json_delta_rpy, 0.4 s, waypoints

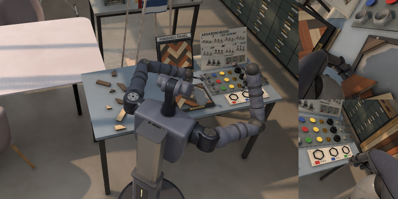R 572 -254 360, 0 0 -100, 100 0 0, 96, tips 15 -12 123, 21 106 124, 4 106 125, -13 107 122, -28 104 102. L 666 127 64, -1 0 -100, -96 -27 1, 30, tips 15 -22 124, 24 -67 125, 7 -68 125, -10 -43 56, -22 -42 51. Base. Camera -859 -386 1530, 61 34 -72, 52 -85 5

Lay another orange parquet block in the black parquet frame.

{"right": {"position": {"x": -0.4, "y": 0.0, "z": 0.3}, "thumb": {"thumb_x": 0.0, "thumb_y": 0.1, "thumb_z": 0.0}}, "left": {"position": {"x": 61.3, "y": -66.8, "z": -6.1}, "rotation": {"roll": -0.1, "pitch": -0.9, "yaw": -9.7}, "grip": 0.16, "thumb": {"thumb_x": 1.9, "thumb_y": -18.2, "thumb_z": -4.1}, "index": {"index_x": -0.5, "index_y": 9.5, "index_z": -1.9}, "middle": {"middle_x": -0.9, "middle_y": 8.2, "middle_z": -2.2}, "ring": {"ring_x": -0.2, "ring_y": -0.2, "ring_z": -0.2}, "little": {"little_x": 0.7, "little_y": 0.8, "little_z": 0.7}}, "base": {"forward": 0.1, "left": 0.0, "turn_left": 0.0}}
